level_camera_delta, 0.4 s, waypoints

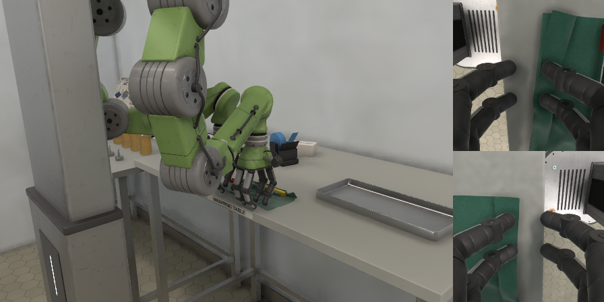R 57 419 1007, -4 100 -3, -78 -5 -62, 23, tips 18 -19 147, 18 19 147, -18 20 146, -18 -20 147. L -25 419 1128, -4 100 -3, 79 5 62, 23, tips 18 20 146, 18 -20 147, -18 -19 146, -18 20 147. Base. Camera 1321, -1 27 96, 100 4 0

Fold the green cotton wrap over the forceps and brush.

R520496528500506500501t500500500i500501500m500500500r500500500 L517496528500504500499t500500500i500500500m500500500r500500500 B500500500
